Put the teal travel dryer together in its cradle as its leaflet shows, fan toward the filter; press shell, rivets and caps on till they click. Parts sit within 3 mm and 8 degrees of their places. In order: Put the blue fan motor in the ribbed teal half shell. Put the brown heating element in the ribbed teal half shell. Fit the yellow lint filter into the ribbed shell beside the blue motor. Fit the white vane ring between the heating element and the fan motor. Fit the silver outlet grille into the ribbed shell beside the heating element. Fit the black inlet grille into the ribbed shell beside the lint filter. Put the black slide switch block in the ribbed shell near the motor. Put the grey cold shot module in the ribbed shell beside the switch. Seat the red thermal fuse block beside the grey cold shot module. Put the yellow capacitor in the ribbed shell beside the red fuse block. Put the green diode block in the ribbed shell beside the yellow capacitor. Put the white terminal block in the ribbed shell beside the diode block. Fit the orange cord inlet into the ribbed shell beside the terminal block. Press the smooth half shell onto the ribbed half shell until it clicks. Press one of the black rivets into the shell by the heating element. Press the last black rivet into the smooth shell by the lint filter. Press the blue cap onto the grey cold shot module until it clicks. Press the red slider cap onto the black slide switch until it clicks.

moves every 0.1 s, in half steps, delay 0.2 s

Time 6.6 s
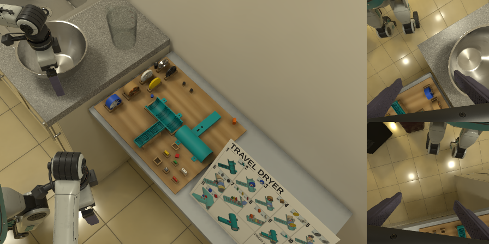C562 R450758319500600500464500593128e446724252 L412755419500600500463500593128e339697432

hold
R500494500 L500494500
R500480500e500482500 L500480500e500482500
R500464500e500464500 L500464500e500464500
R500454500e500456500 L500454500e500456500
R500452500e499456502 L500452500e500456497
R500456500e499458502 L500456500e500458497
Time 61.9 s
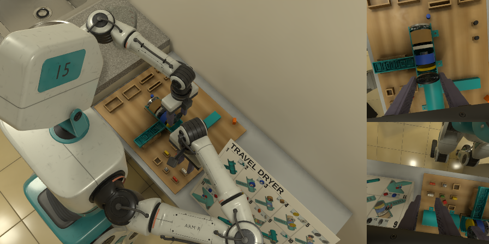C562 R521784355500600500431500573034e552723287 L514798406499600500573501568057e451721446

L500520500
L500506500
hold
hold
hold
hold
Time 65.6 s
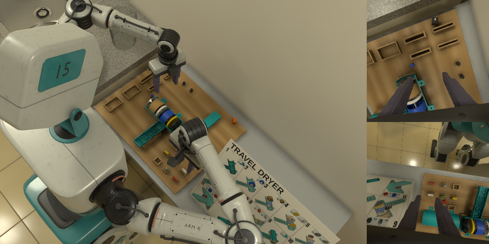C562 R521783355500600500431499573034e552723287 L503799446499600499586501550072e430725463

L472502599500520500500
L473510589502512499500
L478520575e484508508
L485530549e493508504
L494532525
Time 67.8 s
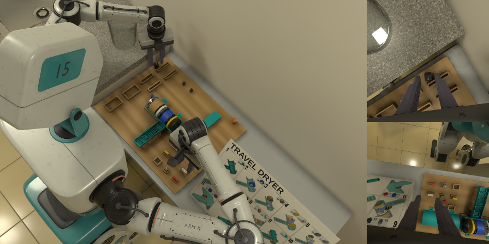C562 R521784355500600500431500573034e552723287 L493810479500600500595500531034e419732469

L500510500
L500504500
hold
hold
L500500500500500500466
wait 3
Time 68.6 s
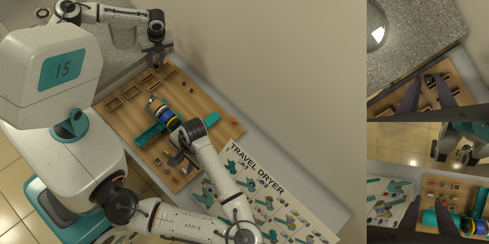C562 R521784355500600500431500573034e552723287 L493814479500600500595500532034e419734469

hold
hold
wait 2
L500476500
L500452496
L501432483e497464499
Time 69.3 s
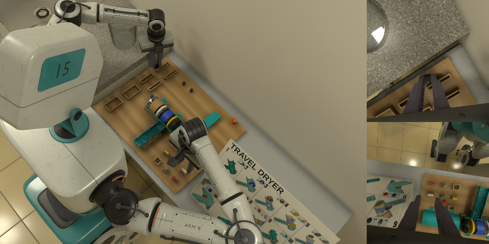C562 R521784355500600500431500573034e552723287 L493814479500600500595500532017e419734469

L502426466e498456497
L506438438
L506460417499498503500
L504480430499486503500
L504494453500472500500
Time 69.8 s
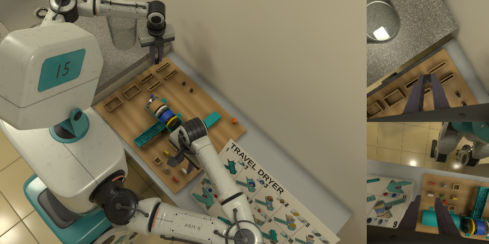C562 R521784355500600500431500573034e552723287 L493797471501600500595499532017e418725468

L504500465499466498500
L504500467499464498500
L503500470498464501500
L503500470498464501500
L503500470500464500500e509488495
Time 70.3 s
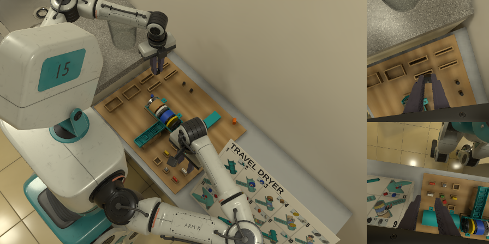C562 R521783355500600500431500573034e552723287 L494795458500600501584499554017e420723468

L503500470500464500500
L502500468500464500500
L503502470500464500500
L501500471500464500500
L501500471498464501500
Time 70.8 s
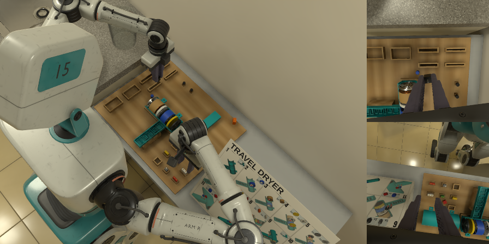C562 R521784355500600500431500573034e552723287 L495795449500600500560500580017e422721466

L503500470498464501500
L502500468500464500500
L502500468500464500500e512490493
L503500470500464500500e511484491
L503500470500464500500e512492493
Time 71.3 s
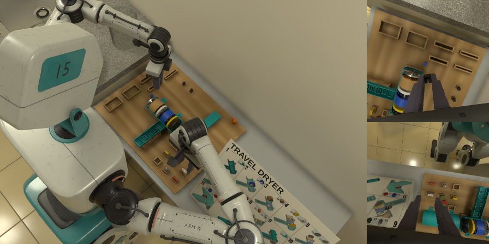C562 R521784355500600500431500573034e552723287 L496795441499600500529500596017e425720465

L503500470500464500500e512494493
L502500468498464501500
L503500470500464500500
L503500470500464500500
L503500470500464500500
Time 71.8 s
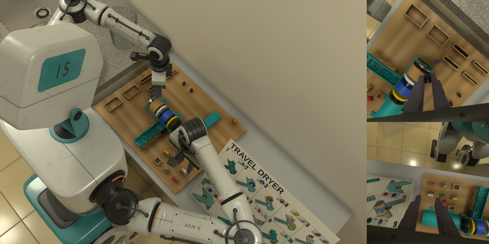C562 R521784355500600500431500573034e552723287 L496795432499600500495500600017e429718463

L503500470500464500500
L500500469500464500500
L500500469499464498500
L503500470499464498500e513490490
L503500470498464501500e515486486
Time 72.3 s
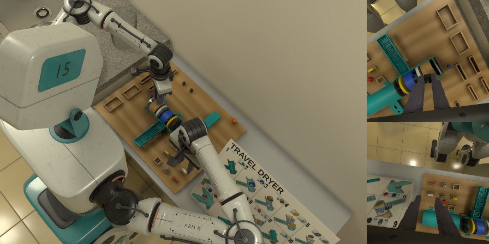C562 R521784355500600500431500573034e552723287 L497795424499600500461499592017e433716460

L502500466498464501500
L505504450500472500500
L505510436500484500500
L505528443500492500500
L504546460
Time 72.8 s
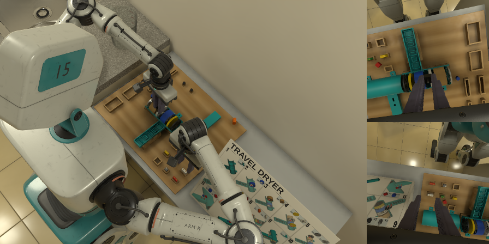C562 R521784355500600500431500573034e552723287 L498795414499600500434500575017e437714456

L502548480
L500538496
L500520500
hold
hold
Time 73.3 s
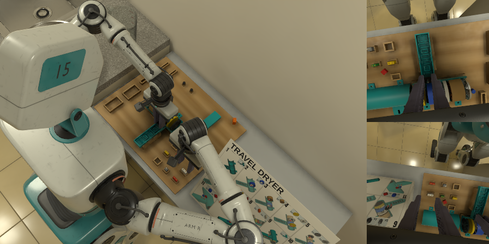C562 R521784355500600500431500573034e552723287 L498805405499600500431499572017e444718452

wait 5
L500502500
L498504501
L497508499
L499508498
L500510500
L500508500
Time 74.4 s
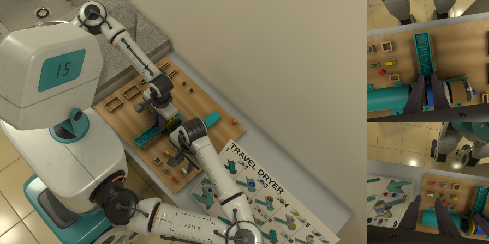C562 R521784355500600500431500573034e552723287 L498807405499600500431500572017e444719453

hold
hold
L500500500500500500515
L500500500500500500511
hold
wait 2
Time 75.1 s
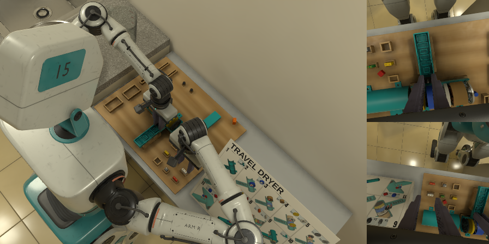C562 R521784355500600500431500573034e552723287 L498808405499600500431500573017e444720453

hold
L500490500e499488498
L500468500e495478499
L497446502e487470501
L491428505e479462504
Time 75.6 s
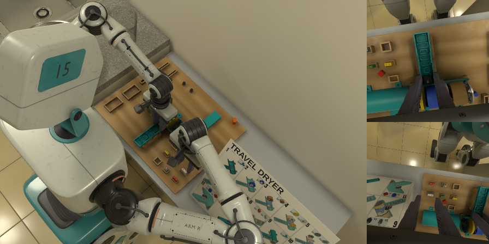C562 R521783355500600500431500573034e552723287 L498807405499600500431500572028e444719453

L479420515
L459424529
R491500505 L441442541
R477502512 L430464550500500500500
R461510517 L422482557e410494541
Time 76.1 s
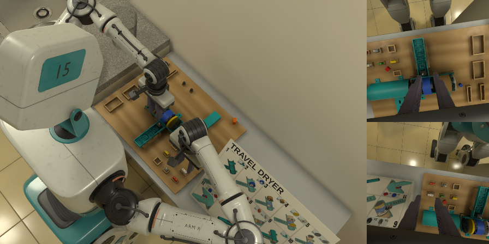C562 R521784355500600500431499573034e552723287 L493789408500600500431500573028e436709456

R450522521 L419494559e405500537
R451540523 L419500559e402508532
R457558522 L419502559e399514526
R467566515 L422500557501500502500
R479564508 L426500552
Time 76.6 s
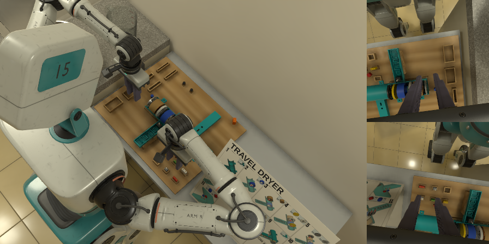C562 R511789360500600500431500573034e555722299 L472783424501600500431501573028e410708466

R490554504 L436500544
R497542502 L451500535
R500526500 L470502523
L486502511
L497500502
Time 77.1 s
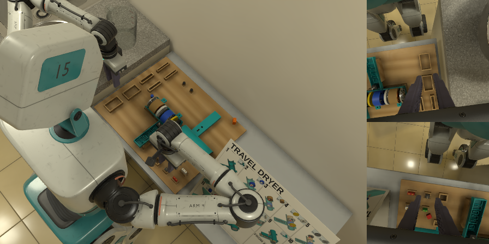C562 R506804362500600500431500573034e556729307 L454783437501600500431501573028e386714469

R500500500
hold
R500508500
R499520498
R499526498
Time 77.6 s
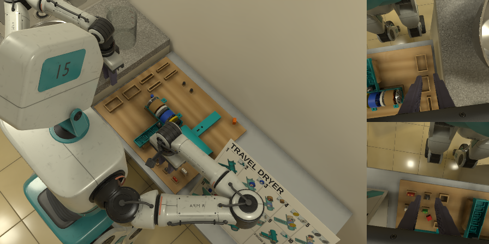C562 R506806362500600500431500573034e556730307 L452783438500600500431500573028e384715469

R499528498e500506504
R499524498e499506505
R500518500 Le499498498
R502512499
hold
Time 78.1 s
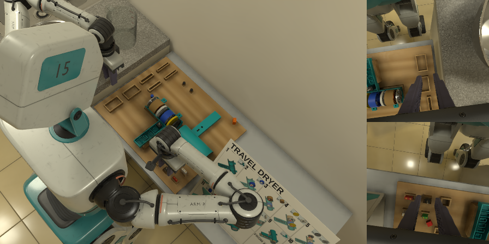C562 R506812362500600500431500573034e556732308 L452784438500600500431500573028e384715469

hold
hold
R500500500500500500466
hold
hold
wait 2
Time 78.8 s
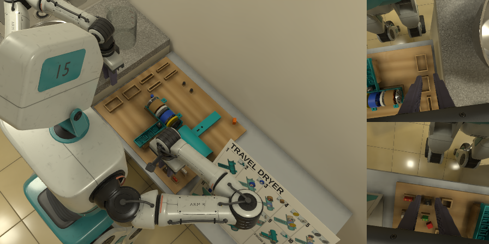C562 R506814362500600500431500573034e556733308 L452783438500600500431500573028e384714469

hold
hold
hold
R498478501
R498456504
R496438516
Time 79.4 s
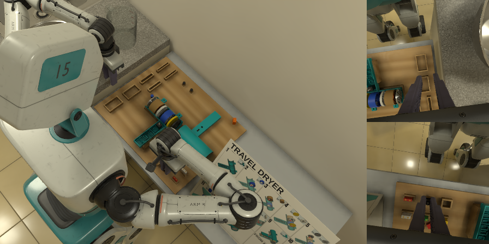C562 R506813362500600500431500573011e556733308 L452783438500600500431500573028e384714469

R491432531
R483444557
R476464580
R473484594498500501500
R472496597e475492597
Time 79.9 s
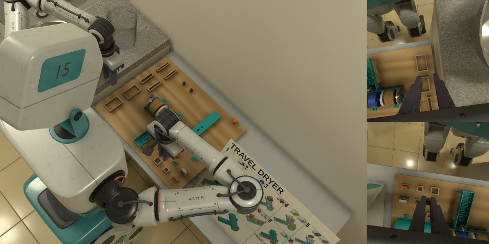C562 R503798371500600500431500573011e555725315 L452783438500600500431500573028e384714469

R472502597e472496588
R474508591503500501500e470502577
R478526572
R486540551
R494542525
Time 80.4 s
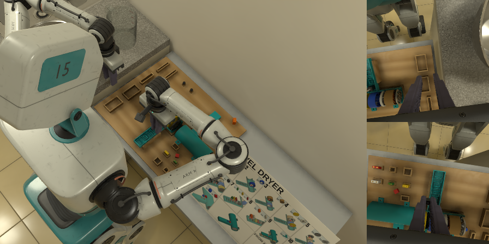C562 R495798397499600498431501573011e548723341 L452784438500600500431500573028e384714469

R500534507
R502520499
hold
hold
hold
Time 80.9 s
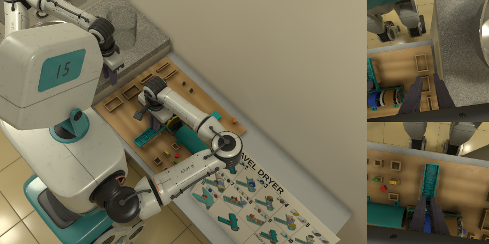C562 R494806401499600499431500573011e545728347 L452783438500600500431500573028e384714469

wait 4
R499502498
R498506497
R499508498
R500508500
R500508500
R500508500
hold
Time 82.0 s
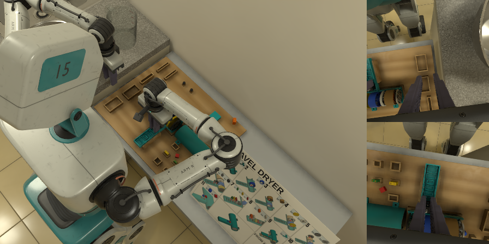C562 R494807401499600499431500573011e546729347 L452783438500600500431500573028e384714469

hold
R500500500500500500523
hold
hold
hold
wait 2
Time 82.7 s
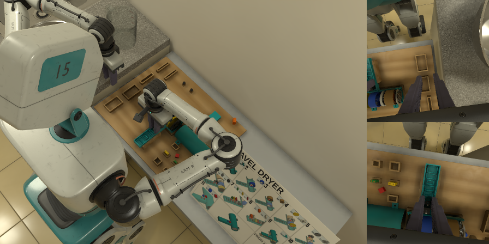C562 R494808401499600499431500573028e546730347 L452783438500600500431500573028e384714469

R500498500
R501480497
R504462491
R514462466
R526472439
R535486423
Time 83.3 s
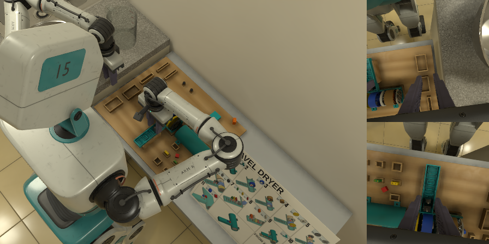C562 R494804400499600500431500573034e546727346 L452783438500600500431500573028e384714469

R538496413
R538500409e527496402
R540500408499500498500
R541500409
R540502412
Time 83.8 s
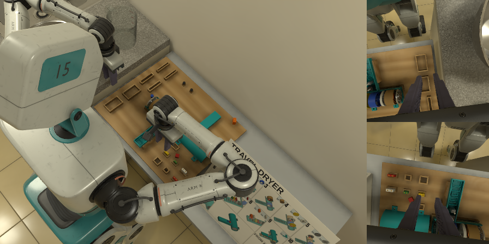C562 R503800379499600500431499573034e554725324 L452783438500600500431500573028e384714469

R535508420
R528516434
R518524456
R510526478
R504518491499500498500
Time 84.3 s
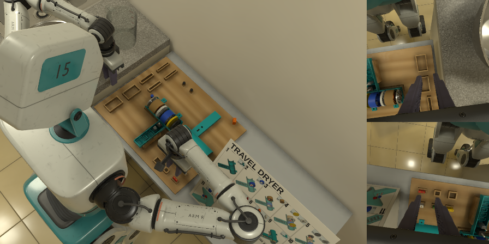C562 R513802357499600501431499573034e555729294 L452783438500600500431500573028e384714469

hold
hold
hold
R500514500
R500526500e500504507
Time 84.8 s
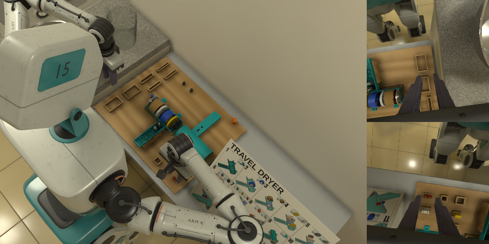C562 R514806354500600500431500573034e554731290 L452783438500600500431500573028e384714469

R499530498
R499526498
R499520498
R500516500
hold
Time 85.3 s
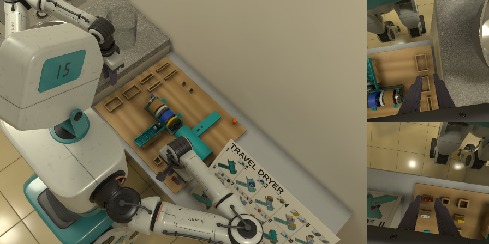C562 R514811353500600500431500573034e554733291 L452783438500600500431500573028e384715469

hold
hold
R500500500500500500466
hold
hold
hold
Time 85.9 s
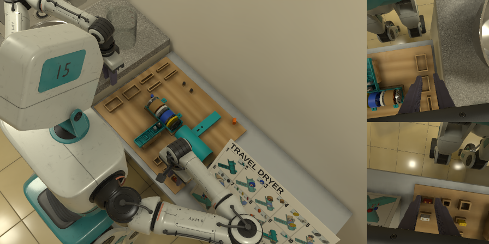C562 R514814353500600500431500573034e555734292 L452783438500600500431500573028e384715469

hold
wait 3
R500480500
R499456503
R491438512
R486432527
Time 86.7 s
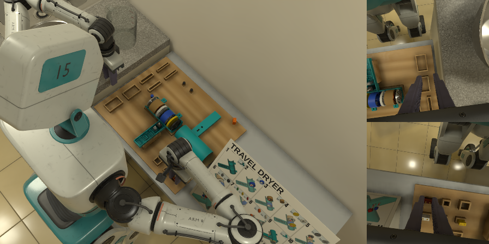C562 R514812354500600500431500573019e554733291 L452783438500600500431500573028e384715469

R476444552
R463464574e506468606
R457484583e497472619
R454494586501500502500
R455500588
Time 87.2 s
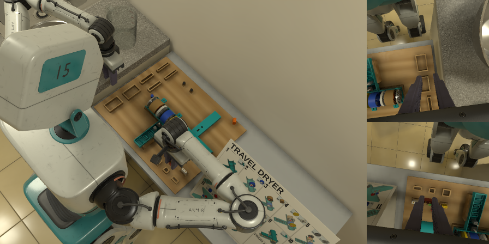C562 R509797364500600499431501573019e556725307 L452783438500600500431500573028e384714469

R455502588501500502500
R455504588
R457510583
R469526564
R481540542e483518538
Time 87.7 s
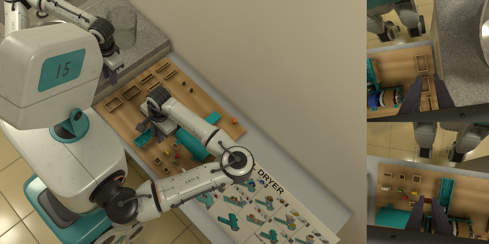C562 R496797388500600498431501573019e550723337 L452784438500600500431500573028e384714469

R491540520e493516519
R499532505e499514505
R502518499
R500506500
hold
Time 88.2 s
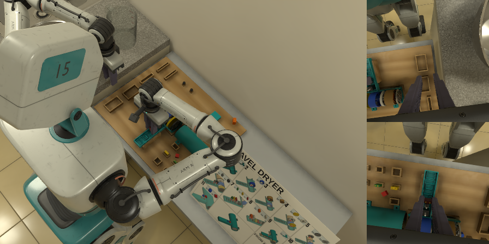C562 R491805398500600499431501573019e545727348 L452783438500600500431500573028e384714469

R500500500
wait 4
R499502498
R501506497499502503500
R502508499
R500508500500500500500
R500508500
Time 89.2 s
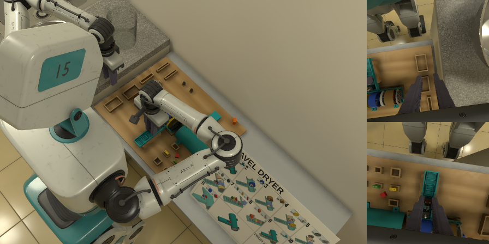C562 R491806398499600499432500573019e546728347 L452783438500600500431500573028e384714469

R500510500
hold
hold
hold
R500500500500500500515
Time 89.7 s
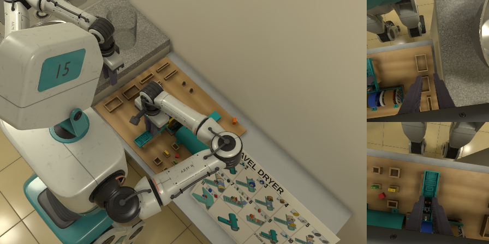C562 R491808398499600499432500573019e546729347 L452783438500600500431500573028e384714469

hold
hold
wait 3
R500492500
R501476497
R509466488
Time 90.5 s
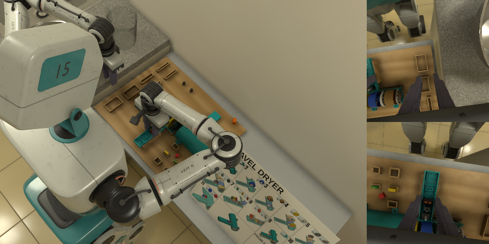C562 R491808398499600499432500573034e546729347 L452783438500600500431500573028e384714469

R522466470
R536474452
R547488439
R547502439502500499500
R540512447
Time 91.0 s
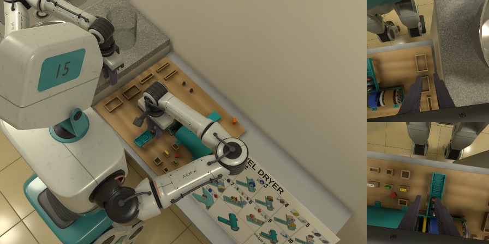C562 R496801392499600499432500573034e549725339 L452783438500600500431500573028e384714469

R529520459499498498500e511502453
R518526475e506506475
R510520489
R502510496
hold
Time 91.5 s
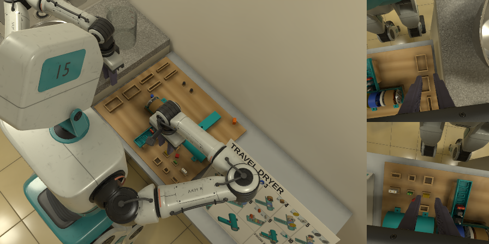C562 R505804379500600500431500573034e554726323 L452784438500600500431500573028e384714469

R500500500
hold
R500506500
R500518500
R499528498
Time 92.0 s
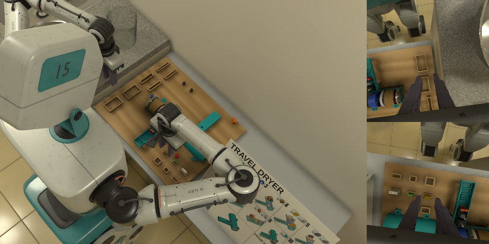C562 R506806379500600500431500573034e555727323 L452783438500600500431500573028e384714469

R499530498
R499524498
R499518498
R499514498
hold
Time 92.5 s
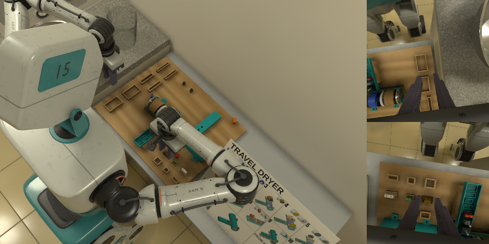C562 R506812378500600500431500573034e555731323 L452783438500600500431500573028e384714469

hold
hold
R501500502500500500466
hold
R500500500
hold
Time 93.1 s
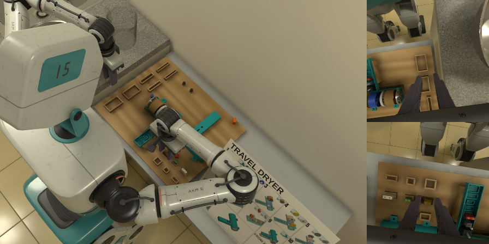C562 R506814378500600500431500573034e555732323 L452783438500600500431500573028e384714469

hold
hold
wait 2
R498476501
R495452503
R485436514
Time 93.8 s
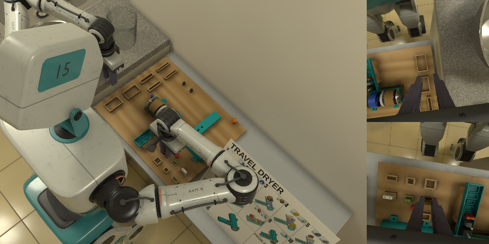C562 R505813378500600500431500573017e555732323 L452783438500600500431500573028e384714469

R471434529
R450452552498502501500e475466574
R435480566e466480594
R437508562e464500587
R450528549501500502500e473516563
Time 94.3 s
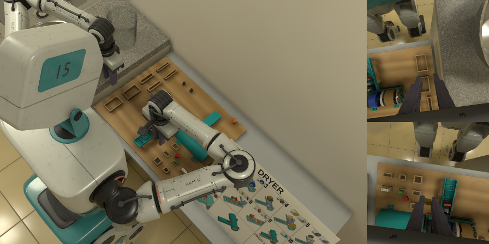C562 R497798387500600499432501573017e552723332 L452783438500600500431500573028e384714469

R474536527e482518536
R494534509501500502500
R500520500
hold
hold
